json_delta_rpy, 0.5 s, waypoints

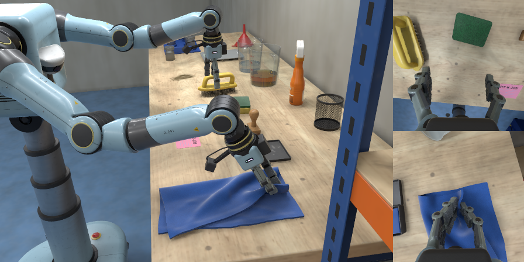R 689 -525 927, 49 -4 -87, -16 -99 -4, 3. L 643 23 1008, 1 6 -100, 2 -100 -6, 104. Camera 454 -1182 1441, 9 88 -46, 99 -12 -5

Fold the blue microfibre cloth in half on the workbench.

{"right": {"position": {"x": 1.6, "y": -44.9, "z": 12.4}, "rotation": {"roll": 0.0, "pitch": 0.1, "yaw": 0.0}, "grip": 0.00}, "left": {"position": {"x": -0.2, "y": -0.3, "z": -0.2}, "rotation": {"roll": -0.3, "pitch": 0.4, "yaw": 0.2}}}
